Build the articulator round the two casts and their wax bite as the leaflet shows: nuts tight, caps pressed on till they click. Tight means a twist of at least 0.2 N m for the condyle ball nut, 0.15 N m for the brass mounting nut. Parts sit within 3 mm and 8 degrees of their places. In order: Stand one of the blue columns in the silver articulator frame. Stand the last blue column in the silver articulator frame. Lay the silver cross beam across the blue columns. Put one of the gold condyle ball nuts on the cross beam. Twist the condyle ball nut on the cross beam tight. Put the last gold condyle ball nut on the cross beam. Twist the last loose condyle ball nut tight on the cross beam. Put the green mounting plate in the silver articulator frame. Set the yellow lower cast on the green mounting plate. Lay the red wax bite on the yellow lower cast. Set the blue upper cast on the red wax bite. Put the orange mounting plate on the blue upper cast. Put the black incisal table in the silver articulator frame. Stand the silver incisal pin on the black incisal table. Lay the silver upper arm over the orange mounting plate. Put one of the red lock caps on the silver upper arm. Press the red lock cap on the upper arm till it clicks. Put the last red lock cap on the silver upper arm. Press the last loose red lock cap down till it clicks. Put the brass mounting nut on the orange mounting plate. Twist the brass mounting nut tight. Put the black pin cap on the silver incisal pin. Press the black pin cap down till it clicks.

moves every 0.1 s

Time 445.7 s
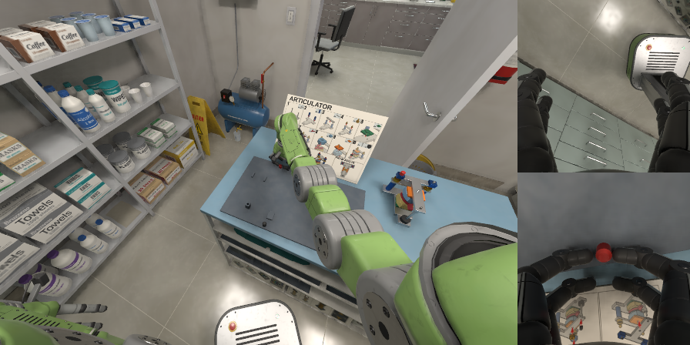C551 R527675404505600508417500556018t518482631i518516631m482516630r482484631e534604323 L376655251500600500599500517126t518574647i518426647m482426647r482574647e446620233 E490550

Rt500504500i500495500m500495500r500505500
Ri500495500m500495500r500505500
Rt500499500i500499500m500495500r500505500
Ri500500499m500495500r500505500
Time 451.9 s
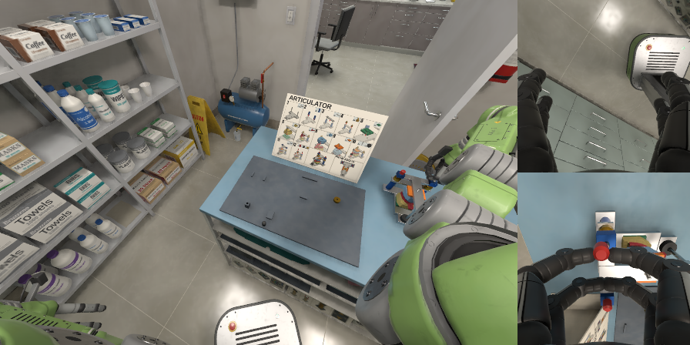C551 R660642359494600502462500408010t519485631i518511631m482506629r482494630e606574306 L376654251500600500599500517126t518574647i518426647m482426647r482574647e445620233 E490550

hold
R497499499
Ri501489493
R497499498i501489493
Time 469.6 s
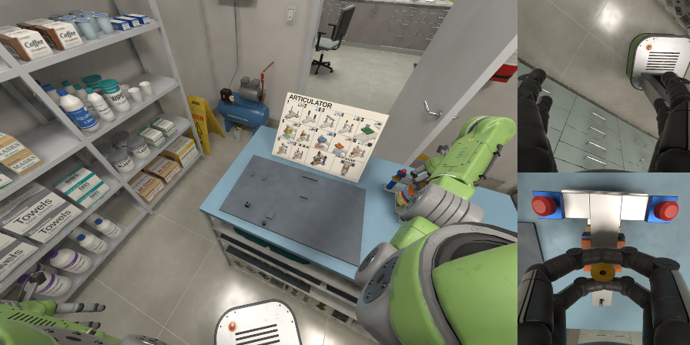C551 R645643347500600500594500467000t519495630i518503631m482504631r482496631e590591294 L376653252500600500599500517126t518574647i518426647m482426647r482574647e445618233 E490550

R499501497m500487491
hold
hold
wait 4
R498498498
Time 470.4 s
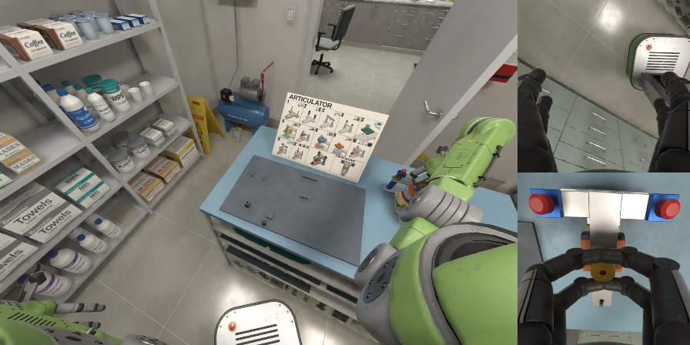C551 R645644347500600500594500467000t519495630i518503631m482504631r482496631e590591294 L376653252500600500599500517126t518574647i518426647m482426647r482574647e445618233 E490550

hold
hold
hold
R500501500
R500504500
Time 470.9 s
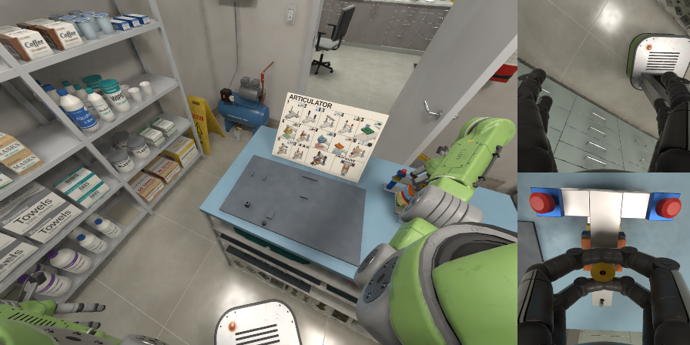C551 R645644347500600500594500467000t519495630i518503631m482504631r482496631e590592294 L376653252500600500599500517126t518574647i518426647m482426647r482574647e445618233 E490550

R500505499
R500506499
hold
R499500498
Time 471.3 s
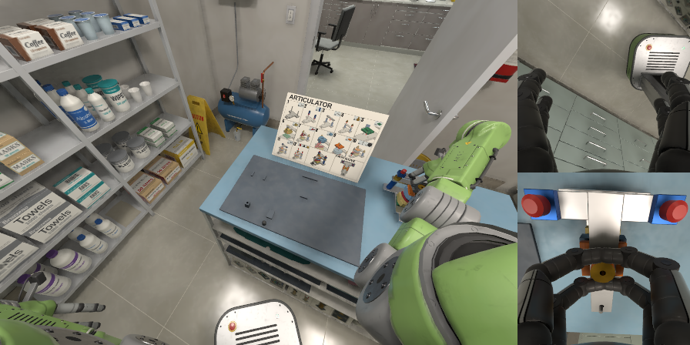C551 R646646348500600500594500467000t519495630i518503631m482504631r482496631e590593294 L376653252500600500599500517126t518574647i518426647m482426647r482574647e445618233 E490550

Rt500509493i500487490m500486489r500514489
Rt500508495i500489492m500487491r500513491
R499500499500502500500t500509493i500486489m500485488r500515488
R499501499500512500500t500510492i500485488m500483487r500517487
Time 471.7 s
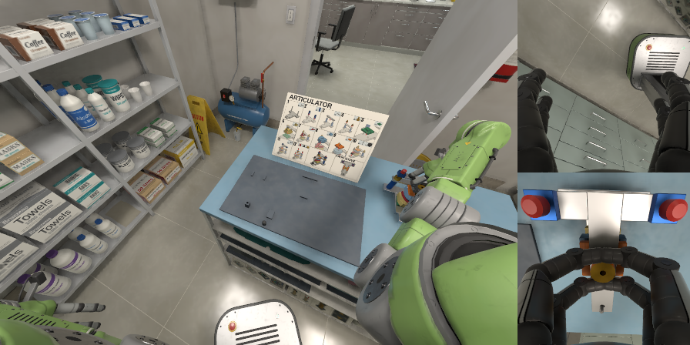C551 R646646347500600500593500464000t519495630i518503631m482504631r482496631e590593294 L376653252500600500599500517126t518574647i518426647m482426647r482574647e445618233 E490550

R499501499500526500500t500511492i500484488r500518487
R499501498500540500500i500483487m500482486r500518486
R499501499500550500500r500518487
R499502499500555500500i500484488m500483487r500517487
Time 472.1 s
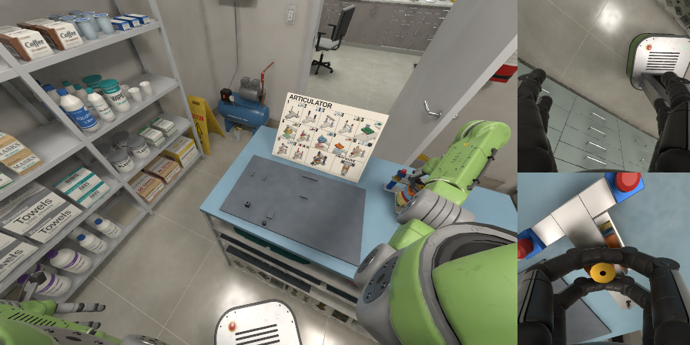C551 R646646348500600500555500416000t519495630i518503631m482504631r482496631e591596295 L376653252500600500599500517126t518574647i518426647m482426647r482574647e445618233 E490550

R499501499500557500500t500517486i500474477m500472476r500528476
R500501498500557500500t500510492i500484488m500483487r500517487
R500501499500556500500t499517486i500474477m500472476r500528476
R500501499500556500500t499508494i500488491m500487490r500513490
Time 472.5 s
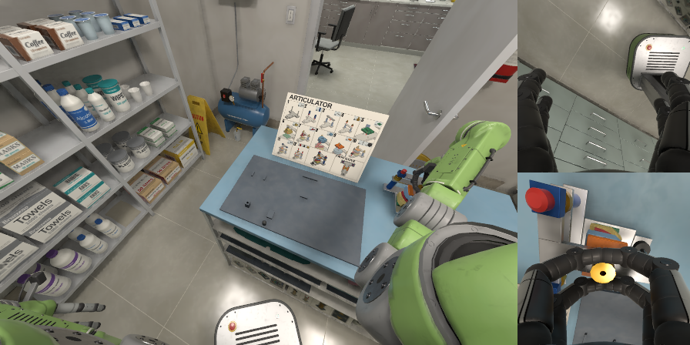C551 R646646348500600500475500403000t519495630i518502631m482504631r482496631e591600295 L376653252500600500599500517126t518574647i518426647m482426647r482574647e446618233 E490550

R500501499500556500500
R500501498500556500500t500518485i500474476m500471475r500528475
R500501498500557500500
R500501499500557500500
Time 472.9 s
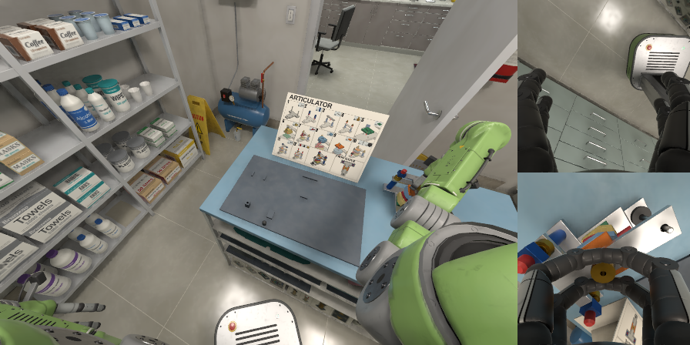C551 R646646347500600500411500454000t518495631i518502631m482504632r482496632e592604296 L376653252500600500599500517126t518574647i518426647m482426647r482574647e446618233 E490550

R500501499500556500500
R500502498500556500500i500473476m500471474
R500502498500556501500
R500502498500556501500e502504501
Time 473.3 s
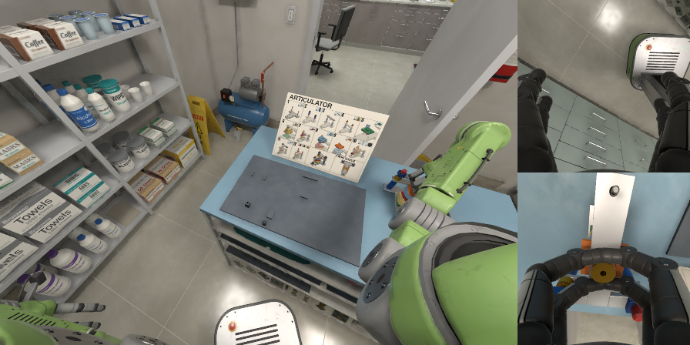C551 R646646348500600501406500534000t518495631i518502631m482504632r482496632e593608297 L376653252500600500599500517126t518574647i518426647m482426647r482574647e446618233 E490550

R500501498500556500500
R500501498500556500500e501502500
R500502498500557501500e501499500
R500502498500557501500
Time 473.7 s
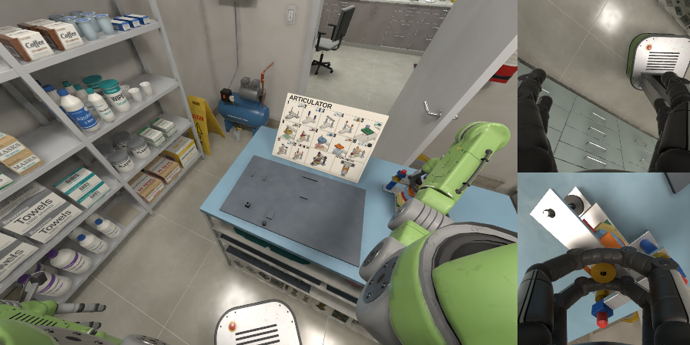C551 R646647348500600500462500593000t518495631i518502631m482504632r482497632e593609297 L376654252500600500599500517126t518574647i518426647m482426647r482574647e446619233 E490550

R499502498500556500500
R499502498500556500500
R500502498500557501500
R499502498500557501500
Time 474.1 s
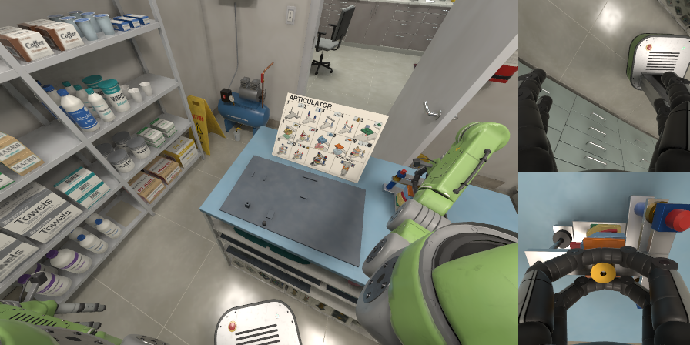C551 R646647348500600500543500590000t518495631i518502631m482504632r482497632e593611297 L376654252500600500599500517126t518574647i518426647m482426647r482574647e445619233 E490550

R499501498500556500500
R499501498500556500500
R499502498500555500500
R499501498500546500500
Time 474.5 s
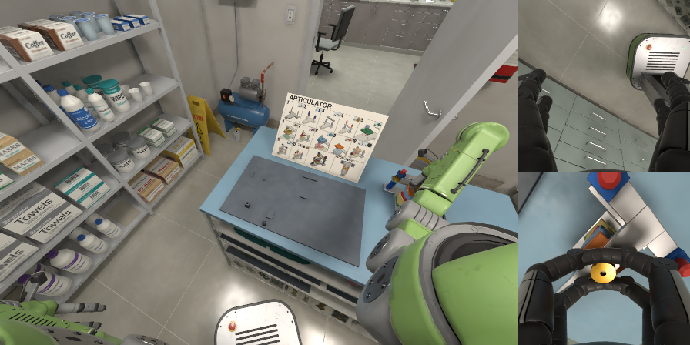C551 R646647348500600500595500531000t518495631i518502631m482504632r482496632e594613298 L376654252500600500599500517126t518574647i518426647m482426647r482574647e445619233 E490550

R499501498500534500500
R499501498500520500500t500512489i500482483m500479482r500520482
R499501498500506500500t500499496i500499494m500497493r500503493
R499499498500489500500t500490500i500512499m500510498r500489498
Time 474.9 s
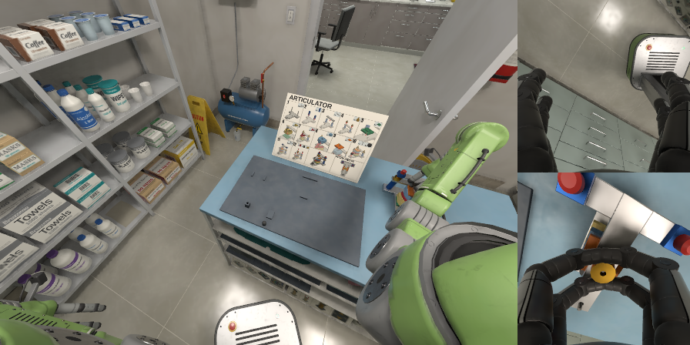C551 R646647347500600500599500511000t519495629i518502629m482504630r482496630e594613298 L376654252500600500599500517126t518574647i518426647m482426647r482574647e445619233 E490550

R499498498500475501500t500489501i500514500m500512499r500488499
R499496499501460500500t500490502
R499497499501450500500i500508502r500493502
R498499499500445500500i500503501r500497501
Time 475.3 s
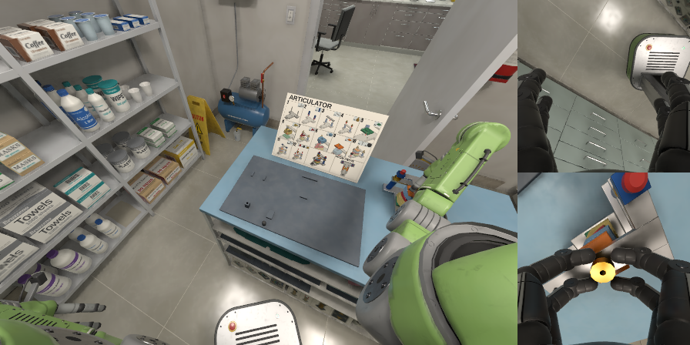C551 R646647347500600500574500567015t518484630i518516630m482515630r482485630e593612297 L376654252500600500599500517126t518574647i518426647m482426647r482574647e445619233 E490550

R499498499500444500500
R499499499500445500500
R500499499500445500500
R499499498500445500500
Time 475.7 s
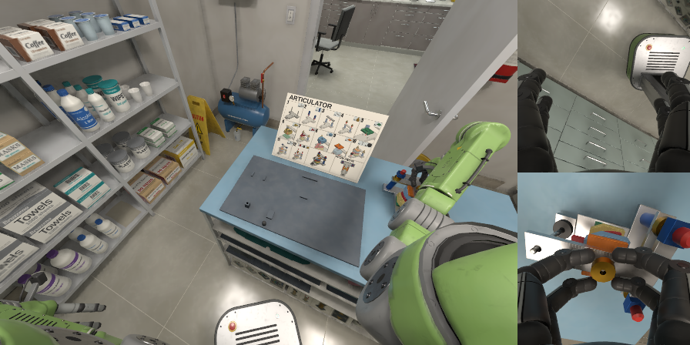C551 R645647347499600500500500600016t518484630i518516631m482516630r482484631e593609297 L376654252500600500599500517126t518574647i518426647m482426647r482574647e445619233 E490550

R499498499500444500500
R499499499500444500500
R499499499501445500500
R499499498501445500500
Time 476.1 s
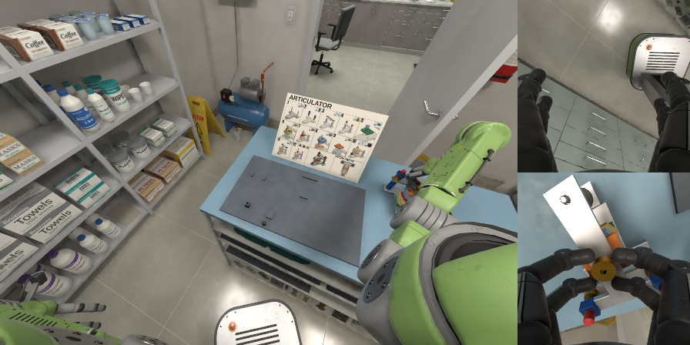C551 R645647347499600500426499567016t518484630i518516631m482516630r482484631e592606296 L376654252500600500599500517126t518574647i518426647m482426647r482574647e445619233 E490550

R499499498500444499500
R499498499500444499500
R499499499500445500500
R499499499500445500500
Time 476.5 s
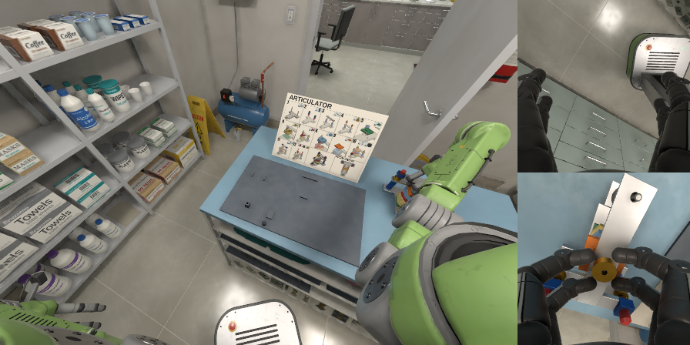C551 R645647347500600500401500490016t518484630i518516631m482516630r482484631e591603295 L376654252500600500599500517126t518574647i518426647m482426647r482574647e445619233 E490550

R499499499500445500500
R499498499500445500500
R499498499501445500500
R499499499501444500500
